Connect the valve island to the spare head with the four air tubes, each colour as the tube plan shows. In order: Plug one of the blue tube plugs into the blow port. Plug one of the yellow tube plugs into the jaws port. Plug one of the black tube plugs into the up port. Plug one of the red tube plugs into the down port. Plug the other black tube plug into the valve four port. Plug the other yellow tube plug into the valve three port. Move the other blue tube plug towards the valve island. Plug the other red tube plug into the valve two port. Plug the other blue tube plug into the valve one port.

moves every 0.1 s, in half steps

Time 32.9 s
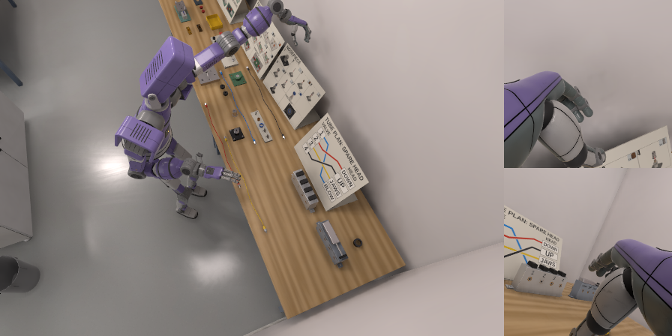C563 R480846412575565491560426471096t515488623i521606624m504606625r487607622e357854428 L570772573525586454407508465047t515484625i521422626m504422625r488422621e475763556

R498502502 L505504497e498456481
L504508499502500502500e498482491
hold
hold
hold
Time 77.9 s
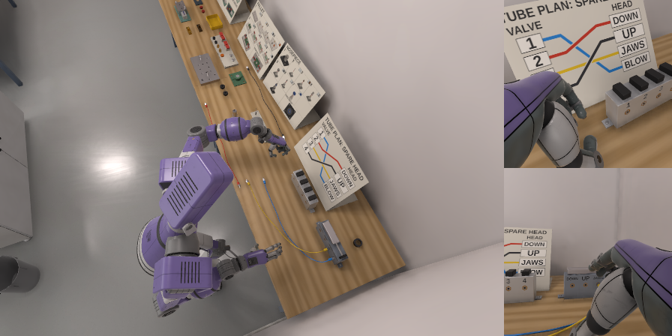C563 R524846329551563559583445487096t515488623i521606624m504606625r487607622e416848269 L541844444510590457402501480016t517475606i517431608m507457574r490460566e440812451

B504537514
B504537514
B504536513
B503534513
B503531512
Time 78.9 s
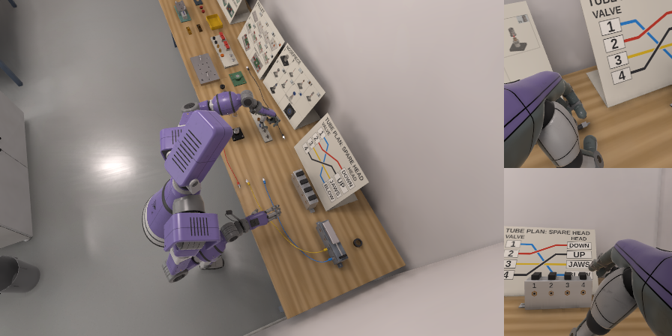C563 R524846371545563563584445495096t515488623i521606624m504606625r487607622e421848301 L531844487513590458404501471016t517475606i517431608m507457574r490460566e429812485

B501513505
B501509504
B501505502
hold
hold
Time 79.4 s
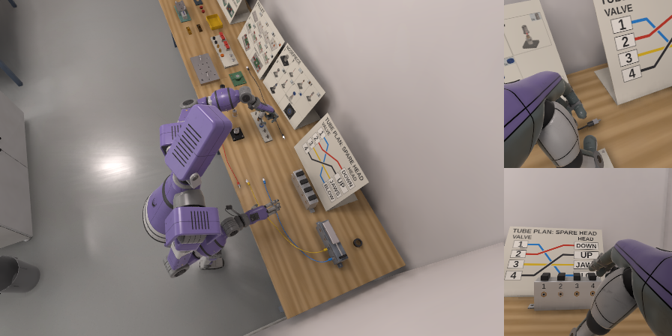C563 R524846376544563564584445496096t515488623i521606624m504606625r487607622e422848305 L530844493514590458405501470016t517475606i517431608m507457574r490460566e428812489

hold
hold
hold
hold
hold
E494503
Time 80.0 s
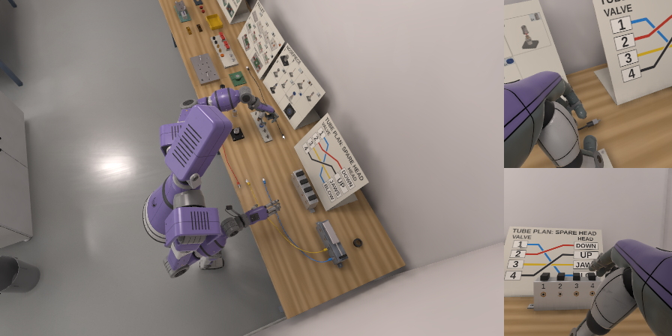C563 R524846376544563564584445496096t515488623i521606624m504606625r487607622e422848305 L530844492514590459405501470016t517475606i517431608m507457574r490460566e428812489

E473515
E442532
E414548
E400556
E405553
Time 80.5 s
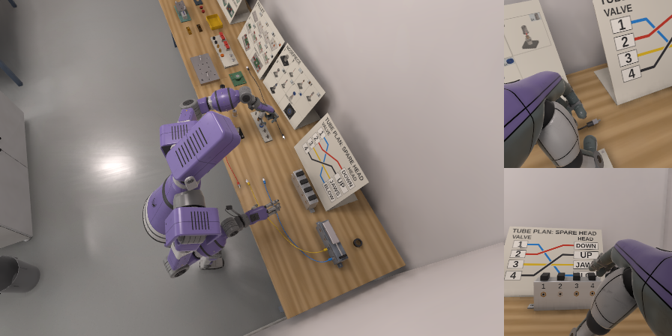C563 R524846376544563564584445496096t515488623i521606624m504606625r487607622e422848305 L530844492514590459405501470016t517475606i517431608m507457574r490460566e428812489

E431539
hold
hold
hold
hold
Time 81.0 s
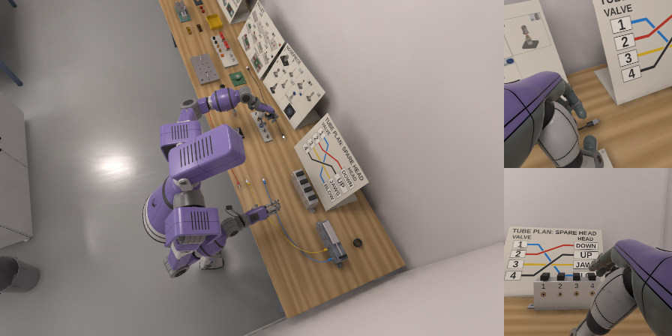C563 R524846376544563564584445496096t515488623i521606624m504606625r487607622e422848305 L530844492514590459405501470016t517475606i517431608m507457574r490460566e428812489

hold
hold
L504504501
L525530508500498500500
L546560518500494500500
L559578524500494500500
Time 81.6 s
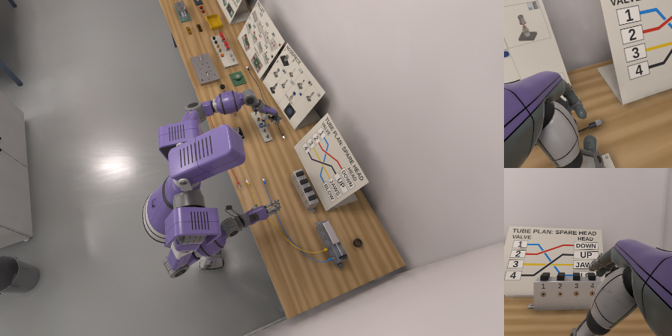C563 R524846376544563564584445496096t515488623i521606624m504606625r487607622e422848305 L536853495515590458405500468016t517475606i517431608m507457574r490460566e433815488

L563584524500494500500
L550580516500494500500
L531568509
L515542505502498500500
hold
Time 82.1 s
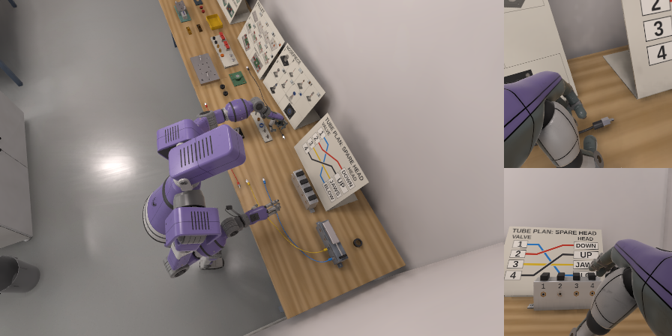C563 R524846376544563564584445496096t515488623i521606624m504606625r487607622e422848305 L546869498515590459406500465016t517475606i517431608m507457574r490460566e448823481

L500502502
hold
L504504501
L521518497500496500500
L536532492500494500500
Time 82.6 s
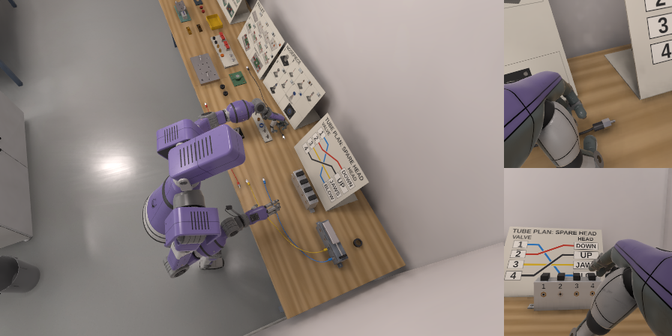C563 R524846376544563564584445496096t515488623i521606624m504606625r487607622e422848305 L549872498516590459407500463016t517475606i517431608m507457574r490460566e450823480

L536538490500494500500
L528538488t500498500i500503500
L514536488t500495500i500505500
L506528489
L503516494i500505500
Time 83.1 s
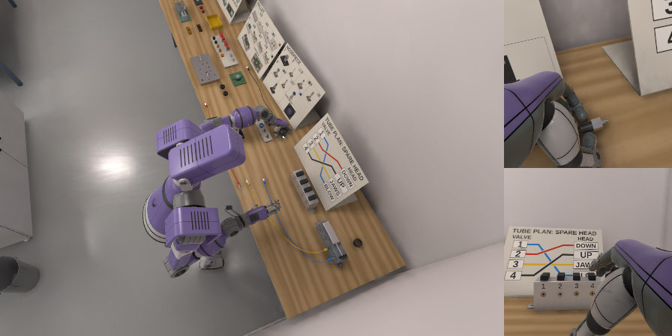C563 R524846376544563564584445496096t515488623i521606624m504606625r487607622e422848305 L554880495517590459408500462009t517470606i518436608m507457574r490460566e457826475

Li500505500
Lt500499500i501505500
Lt500498500i501505500
Lt500497500i501505500
Lt500496501i500505501
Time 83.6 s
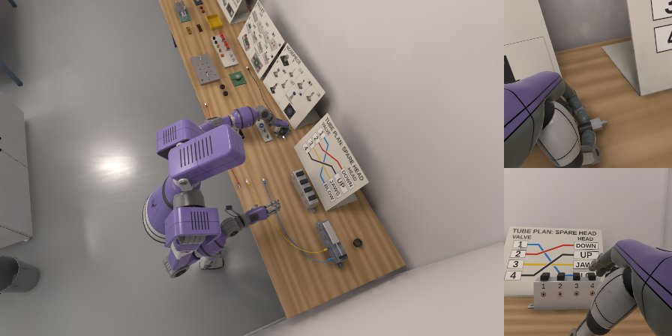C563 R524846376544563564584445496096t515488623i521606624m504606625r487607622e422848305 L554880495517590459408500461003t518468606i519443608m507457574r490460566e457826475

Li500505500
Lt500497499i500503498m500500499r500500499
Lt500493496i501506495m500500497r500500497
Lt501490494i502509493
Lm500500497r500500497
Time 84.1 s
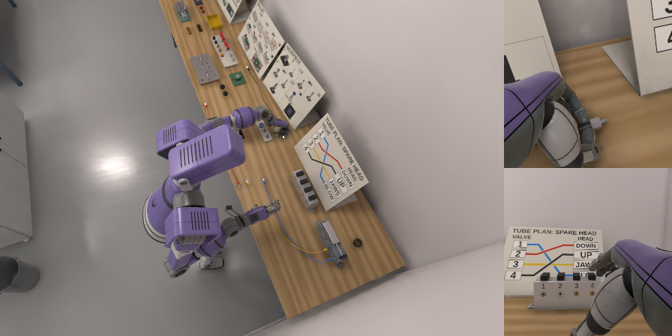C563 R524846376544563564584445496096t515488623i521606624m504606625r487607622e422848305 L554880495517590460408500461001t518466606i519444607m507457571r490460563e457826475

Lt501490495i502510495m500500497r500500497
L501498496m500500497
L503482484m500500497r500500497
L505460468t500492496i502509496m500500497r500500497
L502448450t500495498i501506498m500500497
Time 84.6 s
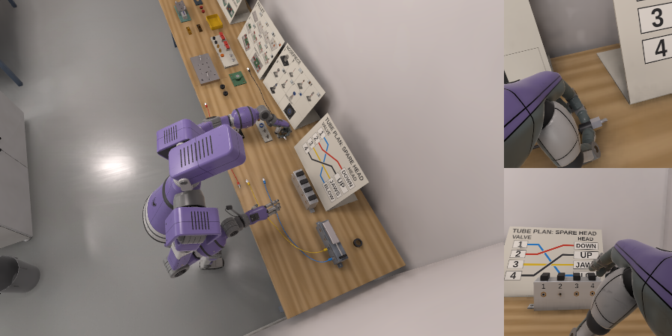C563 R524846376544563564584445496096t515488623i521606624m504606625r487607622e422848305 L555875490517590460408500461001t518466606i520444607m507457567r490460559e455826476

L497448433t500494497i501507497m500500497r500499497
L491452416500500500500t500493496i500508496m500500497
L487456405t500491495i501509495m500499498
L486458400t501490494i502510494r500499499
L486456398m500499499r500498499
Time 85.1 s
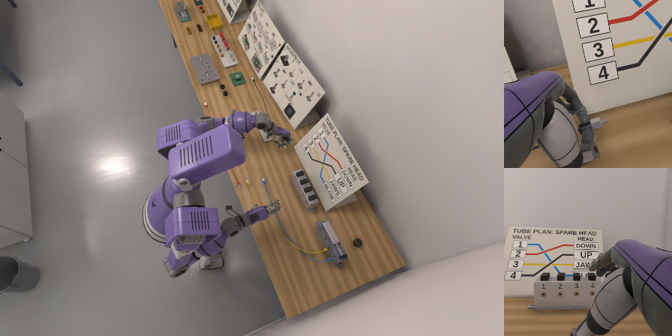C563 R524846376544563564584445496096t515488623i521606624m504606625r487607622e422848305 L552862466517590460408501461001t518466606i520444608m507456563r490458556e447828477

L486456398
L486458400
L488464413
L489470427
L495480459
